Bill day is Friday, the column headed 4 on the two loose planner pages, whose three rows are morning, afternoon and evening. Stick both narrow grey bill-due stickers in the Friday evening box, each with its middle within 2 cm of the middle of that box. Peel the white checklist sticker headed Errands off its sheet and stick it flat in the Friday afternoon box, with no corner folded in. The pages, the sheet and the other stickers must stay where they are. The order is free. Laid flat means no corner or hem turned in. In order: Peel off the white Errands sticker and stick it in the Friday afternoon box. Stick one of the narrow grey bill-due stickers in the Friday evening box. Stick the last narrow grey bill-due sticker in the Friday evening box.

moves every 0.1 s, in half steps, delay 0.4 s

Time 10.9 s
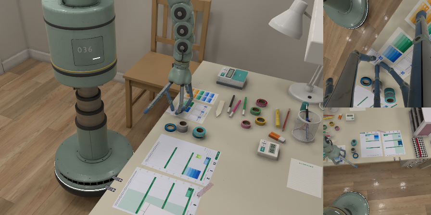C536 R522699522496599489574496433013t500487690i638455666m507510690r493510690l362455666e512571539

R497506501t500492502m504506502
R494506501r499501500
R492506502t500487502m507510502r498503500
R492506502t500489503m506509503r499501500
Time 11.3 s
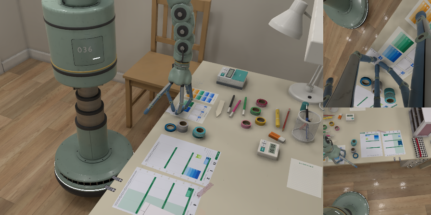C536 R522699522496599489574496433011t500489690i638455665m507509690r492511691l362455665e512571539

R492506502t500484502m509513502r497505500
R492506502t500485503m509512503
R493506500t500486503m509512503
R494506501t500490502m506508502r500499500
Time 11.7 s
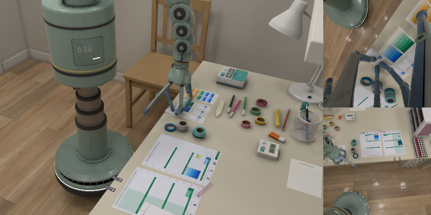C536 R522699522496599489574496433017t500486690i639455665m508511690r490513691l361455665e511571539

Rt500498501i498501502m501501501l502501502
Rt500501500i496501503m499499500l504501503
Ri496501504m498498500l504501504
Rt500502500i497501503l503501503
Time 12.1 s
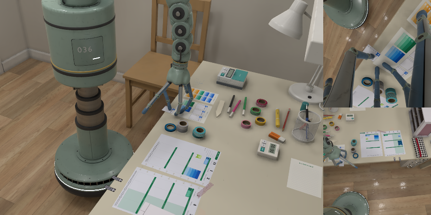C536 R521699522496599489574496433034t500476691i639455665m514519691r487518691l361455665e511571539

hold
hold
R500496500
R497490501
